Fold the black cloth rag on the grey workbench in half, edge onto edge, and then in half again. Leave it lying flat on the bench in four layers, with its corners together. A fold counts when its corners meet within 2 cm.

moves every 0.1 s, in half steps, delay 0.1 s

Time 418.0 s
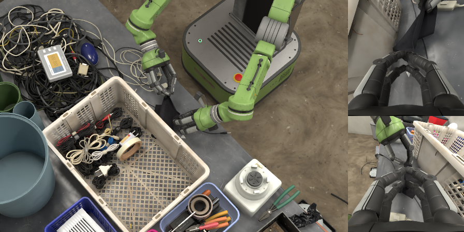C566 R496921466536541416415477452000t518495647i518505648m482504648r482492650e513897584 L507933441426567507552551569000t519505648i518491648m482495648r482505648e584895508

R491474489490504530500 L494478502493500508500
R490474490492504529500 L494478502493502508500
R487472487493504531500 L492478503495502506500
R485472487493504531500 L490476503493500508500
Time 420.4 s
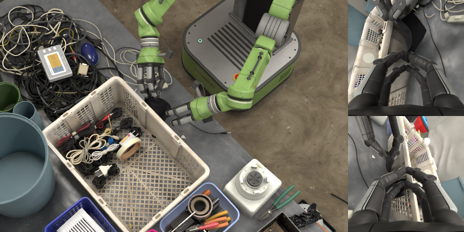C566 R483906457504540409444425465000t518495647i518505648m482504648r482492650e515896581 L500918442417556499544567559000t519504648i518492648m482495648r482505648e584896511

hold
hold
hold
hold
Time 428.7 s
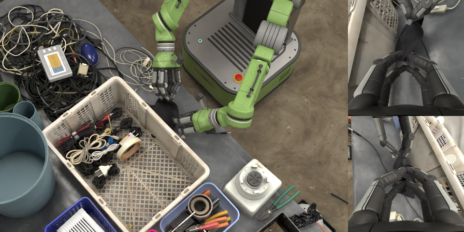C566 R496924463501551414421448468000t518495647i518505648m482504648r482492650e523900588 L506931441428567518562550561000t518504648i518492648m482495648r482505648e581891501

R530526512506508488500 L518518501505506494500
R527522509504506489500 L517518502505506494500
R526522508504506489500 L516518501505506494500
R521518507504506492500 L514514502505504494500
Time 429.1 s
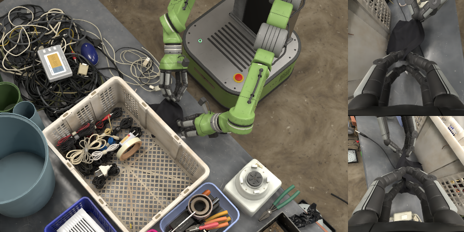C566 R502930465501554416415456470000t518495647i518505648m482505648r482492650e525901590 L510935440432570524567544560000t518504648i518492648m482495648r482505648e581890498

R513510507 L508508501
L504502502
R502500503502500499500
R501498502
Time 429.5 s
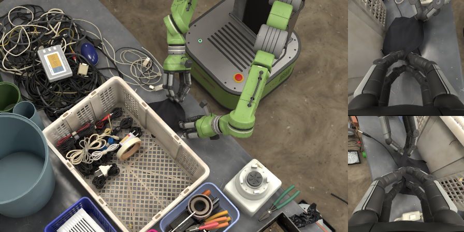C566 R504932466501555417414458472000t518495647i518505648m482505648r482492650e526901591 L511937440434571526568541560000t518504648i518492648m482495648r482505648e581889496

hold
hold
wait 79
R497496502498502497500 L500498503503498500500
R493494501498502494500 L497496502507494499500
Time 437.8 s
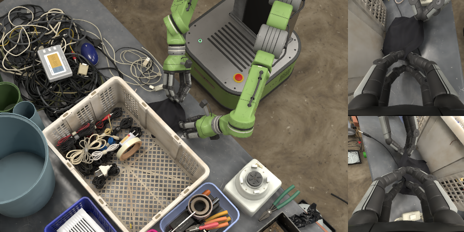C566 R504932466501556417413459472000t518495647i518505648m482505648r482492650e526901591 L511937440434571526568541560000t518504648i518492648m482495648r482505648e581889496

R487490500497504490500 L494492502513488500500
R483486501498506484500 L492490503517482499500
R480486500497508482500 L492490503520480500500
R479486499497508482500 L492490503521480501500
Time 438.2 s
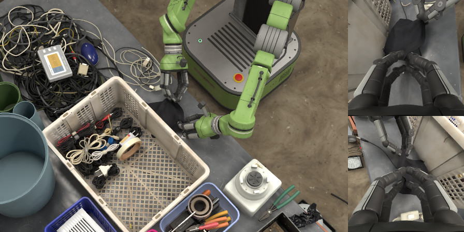C566 R502930465503554416409467475000t518495647i518505648m482505648r482492650e525901591 L510936441432568527562534570000t518504648i518492648m482495648r482505648e581888496

R480488498497508482500 L492490503521480501500
R480486498497508482500 L491490505518478501500
R482488499499508483500 L489492506520478500500
R480490500498508481500 L490494503521480501500
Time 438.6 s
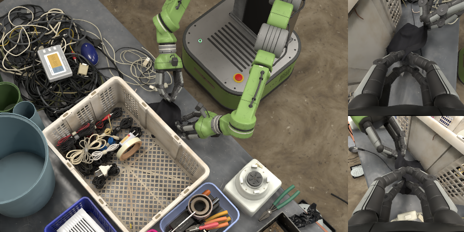C566 R498928464505552415404478481000t518495647i518505648m482505648r482492650e523900589 L508934441428564526550523583000t518504648i518492648m482495648r482505648e581888496

R482492499497508482500 L490494503521480501500
R482494496497508482500 L490494503518480501500
R482492496497508482500 L490494503520480500500
R482492499497508482500 L490494503521478501500
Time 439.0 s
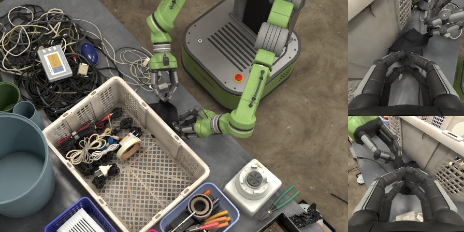C566 R494926464506550413401490487000t518495647i518505648m482505648r482492650e521899588 L506933441424560525538510592000t518504648i518492648m482495648r482505648e581887497

R480494498498508484500 L491498505521478501500
R480496498497508482500 L489500506520480500500
R482500499497508482500 L488498504518480501500
R483504498497508482500 L488500504521480501500
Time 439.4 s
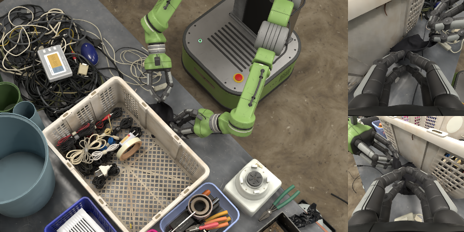C566 R490926463507547412400503493000t518495647i518505648m482505648r482492650e519898587 L503933441421557522524496597000t518504648i518492648m482495648r482505648e581888498

R483502498497508482500 L490500503521478501500
R482504499497508482500 L490500503520478500500
R482502499497508482500 L489502506518480501500
R483502498497508482500 L488500504520480502500
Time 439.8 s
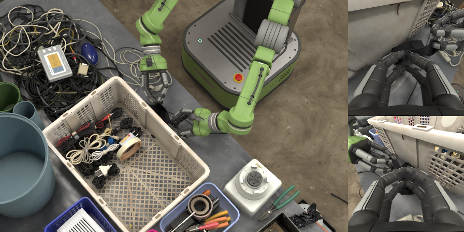C566 R486926462508544411401515498000t518495647i518505648m482505648r482492650e517898586 L501933441418554518508481598000t519504648i518492648m482495648r482505648e582888500

R483506498498508481500 L488502504521478501500
R483506498499508483500 L488502504520478500500
R483510498499506483500 L488502504520480500500
R483510498497506482500 L488504504520480500500
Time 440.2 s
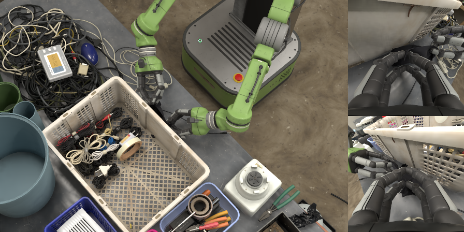C566 R482928461509542409404527504000t518495647i518505648m482504648r482492650e515898585 L498934441415551513494467594000t519504648i518492648m482495648r482505648e582889503

R483510498497508482500 L487504503521480501500
R483512501497508482500 L485504504520478502500
R484510499497508482500 L486504505518478501500
R484510499498508484500 L488504504518480501500
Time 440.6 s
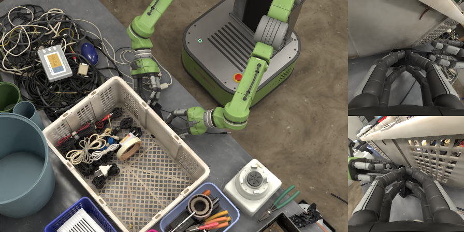C566 R479930460509538408409540507000t518495647i518505648m482504648r482492650e513898583 L496935441413549507481453586000t519504648i518492648m482495648r482505648e582890505

R487508500499506488500 L491502502516486501500
R490504500498504491500 L494502502510490500500
L497498502504494499500
hold
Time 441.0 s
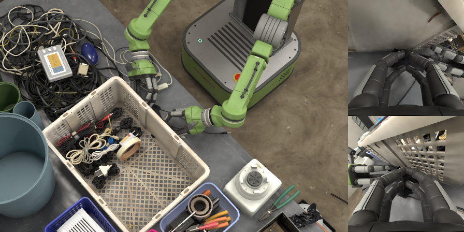C566 R476932460509537407413547510000t518495647i518505648m482505648r482492650e512898582 L494936441413549504473445579000t519504648i518492648m482495648r482505648e582890507

hold
hold
hold
hold
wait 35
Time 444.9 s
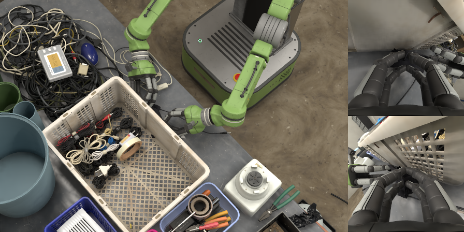C566 R476932460509536407413547510000t518495647i518505648m482505648r482492650e512898582 L494936442413549504472445579000t519504648i518492648m482495648r482505648e582890507

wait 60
R501496502 L501496502497504500500
R504494502501496502500 L504496502494508499500
R505490504504492505500 L507494499489512499500
R505488504502490506500 L509492498485518497500
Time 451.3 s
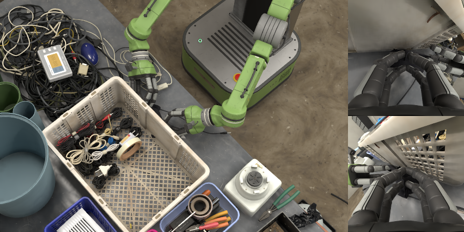C566 R477932460510537408412547510000t518495647i518505648m482505648r482492650e512898582 L494936442413549505474447580000t519504648i518492648m482495648r482505648e581890507

R507486502503488508500 L509490498482520496500
R507486502503488508500 L510492500482520496500
R507484502505488506500 L508492501482522496500
R508486504504488505500 L508490501482522496500
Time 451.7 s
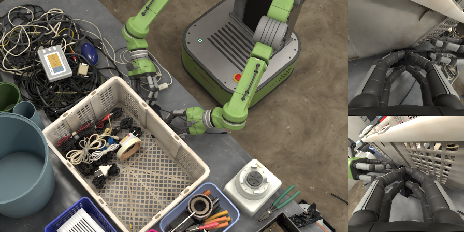C566 R478929460515540409409542504000t518495647i518505648m482505648r482492650e510896581 L496935441415552510484457589000t519504648i518492648m482495648r482505648e581889504

R508486504503488508500 L510490500480522498500
R508488504503488508500 L510492500480522498500
R510486503503488508500 L507494499482522496500
R510486503504488505500 L507494499482522496500
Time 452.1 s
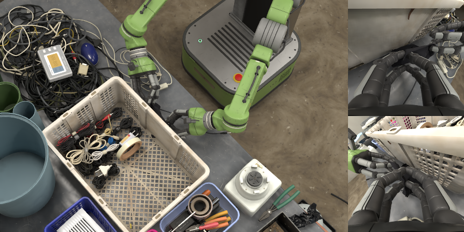C566 R480927461520543412407538497000t518495647i518505648m482505648r482492650e509895580 L498933441418555516498470595000t518504648i518492648m482495648r482505648e580887501

R511488504505486506500 L510494500482522496500
R511488504505486506500 L510494500482520496500
R512490503503488508500 L508494501482520496500
R512488503502488506500 L508492501480522498500
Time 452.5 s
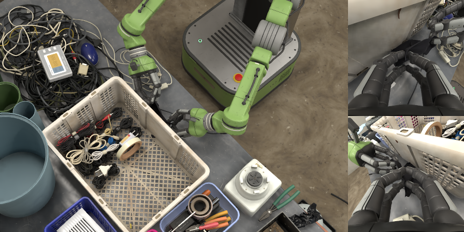C566 R482925461526547416406534490000t518495647i518505648m482505648r482492650e508892578 L500933441422560521512482598000t518504648i518492648m482495648r482505648e579886498

R511490504505488506500 L510492500480522498500
R511490504505488506500 L509494498482522496500
R512492503503488508500 L507496499482522496500
R512494503502488506500 L505498504482522496500
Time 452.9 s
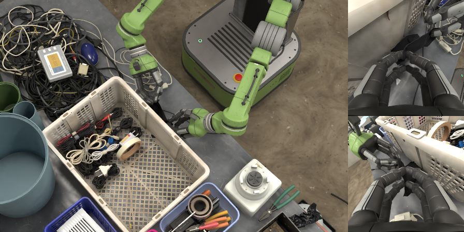C566 R485924461531551419406530483000t518495647i518505648m482505648r482492650e507890576 L502932440427564524527495596000t518504647i518491649m482495648r482505648e578884496

R514496505504488505500 L505498504482520496500
R513500507505488506500 L505498504482518496500
R509498505504490505500 L506496501486516498500
R505498504502494503500 L503496500492510499500
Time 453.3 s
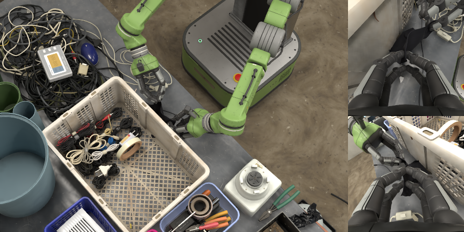C566 R487923462535554424407526476000t518495647i518505648m482505648r482492650e507889575 L503932441432569526541506591000t518503647i518491649m482495648r482505648e577883495

L503498500494504499500
L501500502497502500500
hold
L500496503
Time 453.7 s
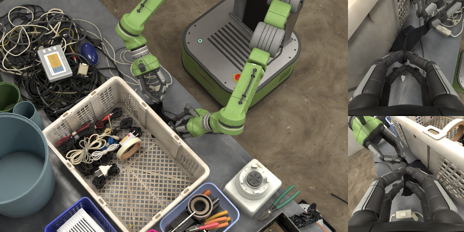C566 R488923462536556425407525474000t518495647i518505648m482505648r482492650e507888574 L503932440434570526546510588000t518503647i518491649m482495648r482505648e577883494

hold
hold
R502498503
hold
hold
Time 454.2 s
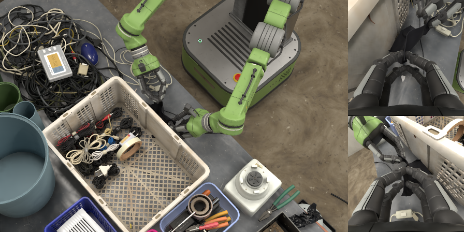C566 R488923462536556425407525474000t518495647i518505648m482505648r482492650e507888574 L503932440434570526546510588000t518503647i518491649m482495648r482505648e577883494

hold
hold
hold
hold
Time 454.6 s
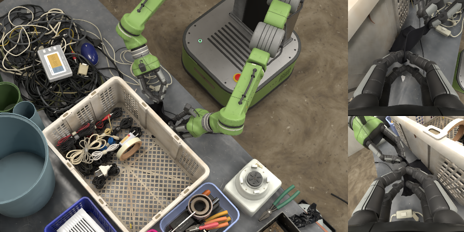C566 R488923462536556425407525474000t518495647i518505648m482505648r482492650e507888574 L503932440434570526546510588000t518503647i518491649m482495648r482505648e577883494

hold
hold
hold
hold
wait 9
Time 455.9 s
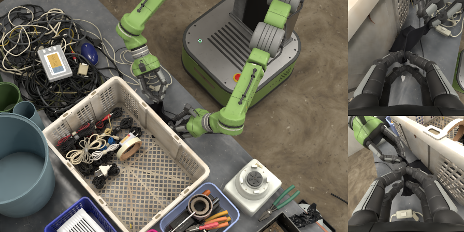C566 R488923462536556425407525474000t518495647i518505648m482505648r482492650e507888574 L503932440434570526546510588000t518503647i518491649m482495648r482505648e577883494

hold
hold
hold
hold
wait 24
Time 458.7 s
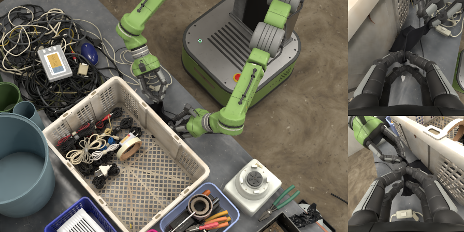C566 R488923462536556425407525474000t518495647i518505648m482505648r482492650e507888574 L503932440434570526546510588000t518503647i518491649m482495648r482505648e577883494

hold
hold
hold
hold
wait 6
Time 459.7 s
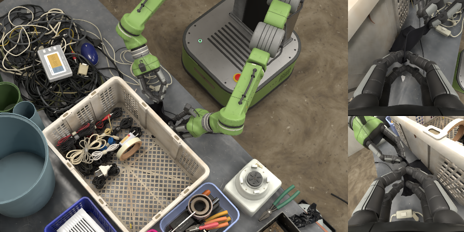C566 R488923462536556425407525474000t518495647i518505648m482505648r482492650e507888574 L503932440434570526546510588000t518503647i518491649m482495648r482505648e577883494

hold
hold
hold
hold
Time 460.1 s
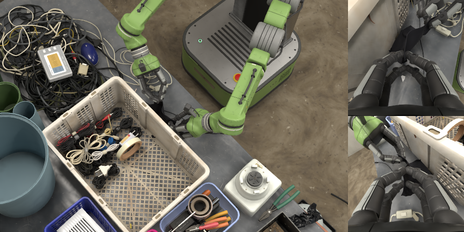C566 R488923462536556425407525474000t518495647i518505648m482505648r482492650e507888574 L503932440434570526546510588000t518503647i518491649m482495648r482505648e577883494

hold
hold
hold
hold
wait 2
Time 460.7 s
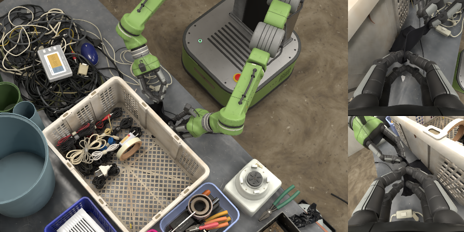C566 R488923462536556425407525474000t518495647i518505648m482505648r482492650e507888574 L503932440434570526546510588000t518503647i518491649m482495648r482505648e577883494

hold
hold
hold
hold
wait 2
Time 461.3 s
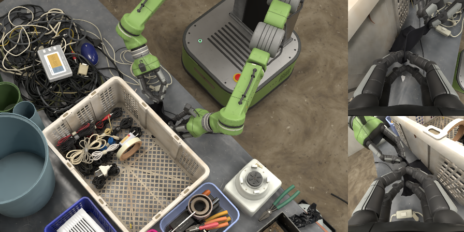C566 R488923462536556425407525474000t518495647i518505648m482505648r482492650e507888574 L503932440434570526546510588000t518503647i518491649m482495648r482505648e577883494

hold
hold
hold
hold
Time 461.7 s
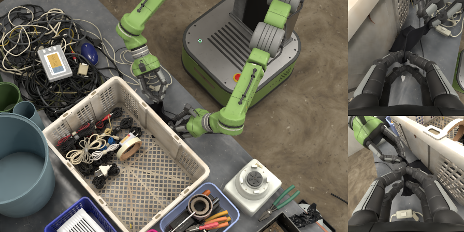C566 R488923462536556425407525474000t518495647i518505648m482505648r482492650e507888574 L503932440434570526546510588000t518503647i518491649m482495648r482505648e577883494

hold
hold
hold
hold
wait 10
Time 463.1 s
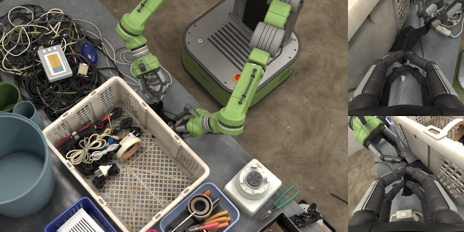C566 R488923462536556425407525474000t518495647i518505648m482505648r482492650e507888574 L503932440434570526546510588000t518503647i518491649m482495648r482505648e577883494

hold
hold
hold
hold
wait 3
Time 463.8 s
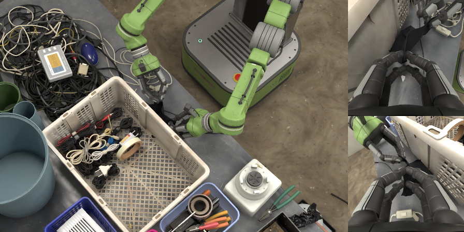C566 R488923462536556425407525474000t518495647i518505648m482505648r482492650e507888574 L503932440434570526546510588000t518503647i518491649m482495648r482505648e577883494

hold
hold
R505498504497500502500e504492502 L504498502498502501500e499490496
R511498504495500506500e509498508 L508500501497504500500
R521500507494500512500 L514500502496508501500
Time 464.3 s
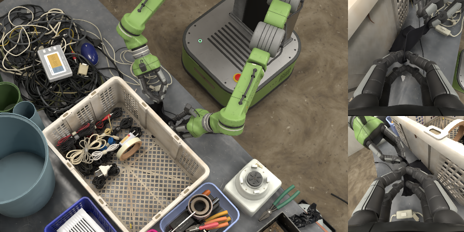C566 R489923462536555424407524473000t518495647i518505648m482505648r482492650e507888574 L504932440434570527546510588000t518503647i518491649m482495648r482505648e577883494

R530504510494500515500 L518502504494512502500
R535502509492500516500 L518498501491514502500
R533502510491500515500 L518500501493514501500
R530504510491500515500 L517500499493514501500
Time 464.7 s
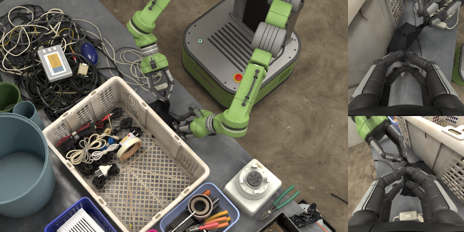C566 R495924463530555422405513473000t518495647i518505648m482505648r482492650e512891579 L507932440436571529553515583000t518503647i518491649m482495648r482505648e578882494

R528504506491500515500 L516502498494514502500
R528506506491500515500 L514502499494514502500
R525506506493500513500 L513502500493512501500
R519504505495502509500 L510500503494510499500
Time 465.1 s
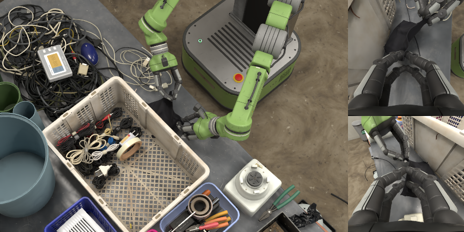C566 R500925464524553419404501472000t518495647i518505648m482505648r482492650e518895584 L511933440438571532561519577000t518503647i518491649m482495648r482505648e578881491

R514500505495502506500 L507500502497506500500
R506500505498500504500
hold
R500498500
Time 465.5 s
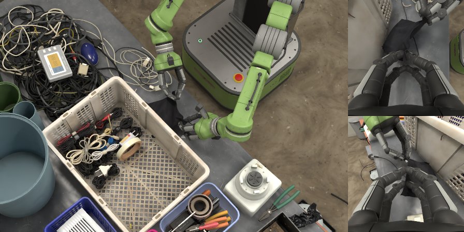C566 R502926465521553418404496473000t518495647i518505648m482505648r482492650e520897587 L512934440439572533564520574000t518502647i518490649m482495648r482505648e578881491

Li500528485
hold
hold
hold
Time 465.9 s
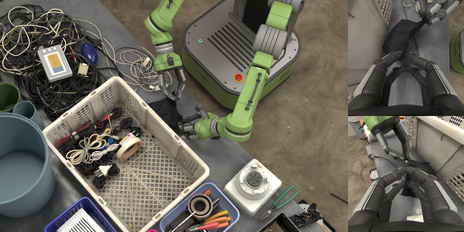C566 R502926465521553418404496473000t518495647i518505648m482505648r482492650e520897586 L512934440439572533564520574000t518502647i518490649m482495648r482505648e578881491

R500498503
hold
hold
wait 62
R496500501500500497500 L498498501500498500500
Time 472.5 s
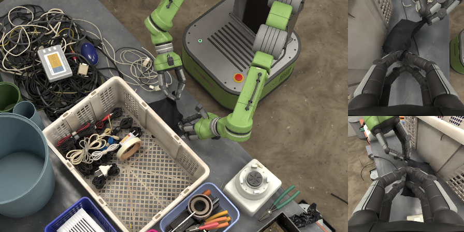C566 R502926465521553418404496473000t518495647i518505648m482505648r482492650e520897586 L512934440439572533564520574000t518501646i518490650m482495648r482505648e578881491

R489502499502500493500 L494500502503494500500
R478504497504500489500 L488502501504488499500
R472506496507500487500 L486502501507484499500
R466504496508500484500 L483500501507482499500
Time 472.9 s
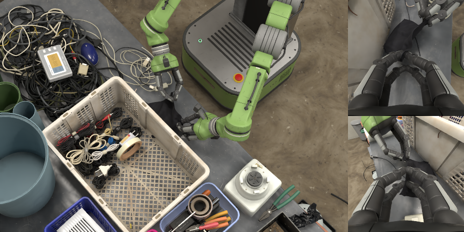C566 R499927464524553419404502473000t518495647i518505648m482505648r482492650e518896584 L510934439438572531560518578000t518501646i518489650m482495648r482505648e578881491

R466502496508500484500 L482500499507482499500
R466502496508498484500 L480498500507482499500
R468500495509498485500 L483498501509482498500t500486493
R469502493507500487500 L483498501508482501500
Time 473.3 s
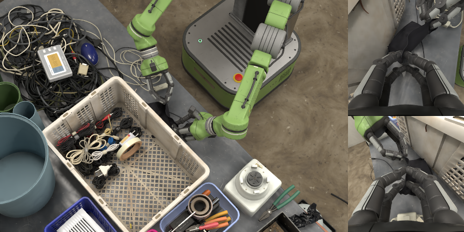C566 R493928463531554422405515472000t518495647i518505648m482505648r482492650e512892579 L506934439434570527549513586000t518501646i518489650m482495648r482505648e577882493

R472506494505500491500 L482500499507484502500
R476512496504500492500 L484502499506486505500
R479510496502500493500 L487502500506488505500
R483508498502500496500 L490502500505490504500
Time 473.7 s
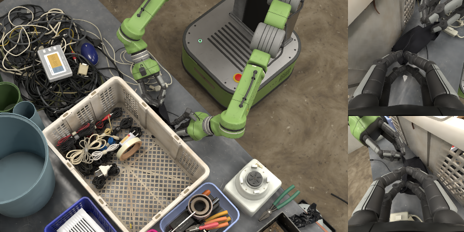C566 R487930461536555424407523473000t518495647i518505648m482505648r482492650e506888573 L502935438430568523539509592000t518501646i518490649m482495648r482505648e577883494

R489504499502500499500 L493500501504492502500
R496502501502500499500 L497500502
hold
hold
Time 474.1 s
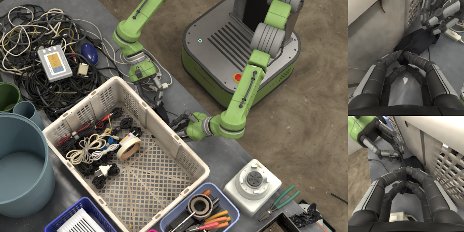C566 R485931460537555425407525473000t518495647i518505648m482505648r482492650e504887571 L501935438428566522535507593000t518501646i518489650m482495648r482505648e577884494

hold
hold
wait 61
R500498503500498503500
R501496502502496506500
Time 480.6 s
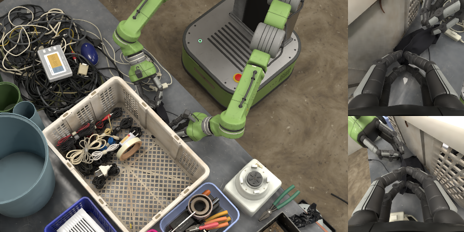C566 R485931460537555425407525473000t518495647i518505648m482505648r482492650e504887571 L501935438428566522535507593000t518501646i518488650m482495648r482505648e577884494

R501494502504492512500 L500498503500498500500
R503492500506490518500 L498496504
R501492502506488521500 L498496504501496502500
R500490500507488522500
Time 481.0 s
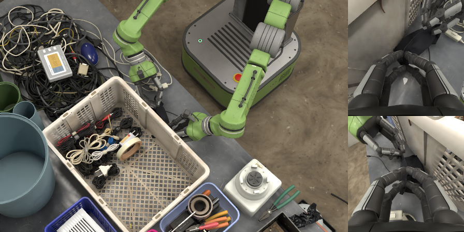C566 R485930460536560428407519469000t518495647i518505648m482505648r482492650e504885570 L501935438428566522534507594000t518501646i518488650m482495648r482505648e577884495

R500492500507488522500 L500498503501496502500
R503492500509486521500
R504494502508486519500 L498498504
R503492500506488521500 L498496504503498500500
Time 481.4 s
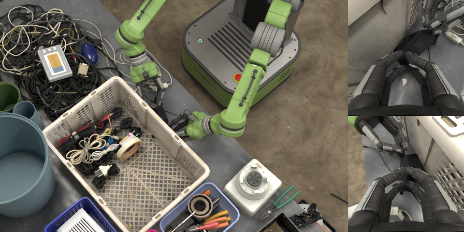C566 R486930460532569435408506461000t518495647i518505648m482505648r482492650e504882567 L501935438427565520532506595000t518501646i518488650m482495648r482505648e578885495

R503494500507488522500 L498498504503496500500
R503490500507488522500
R501492502508488519500 L498498504500498500500
R500494500506488518500 L498498504501496502500
